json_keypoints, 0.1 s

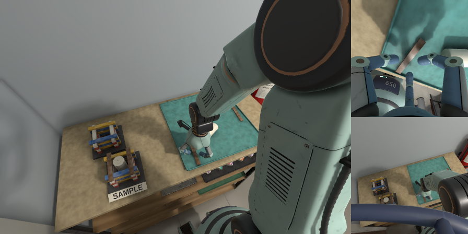R 301 -13 925, 0 0 -100, -5 -100 0, 42, tips 0 -32 135, 24 13 133, -24 14 133. Base. Head -22 51. Camera 43 182 1533, 59 -23 -77, -37 -93 0
{"arm": {"points": [300.7, -13.1, 1044.9, 302.1, 17.5, 924.8, 299.1, -44.3, 925.0], "thumb": [0.0, -32.4, 134.8], "index": [23.8, 13.4, 132.6], "middle": [-23.5, 13.6, 132.6]}, "base": [0.0, 0.0, 0.000], "head": [-0.378, 0.886]}

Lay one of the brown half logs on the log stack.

{"arm": {"points": [300.7, -13.3, 1044.8, 301.9, 14.3, 924.7, 299.3, -41.4, 924.9], "thumb": [0.0, -26.6, 132.4], "index": [22.0, 12.1, 132.5], "middle": [-22.0, 12.4, 132.7]}, "base": [-0.2, 0.1, 0.000], "head": [-0.377, 0.885]}
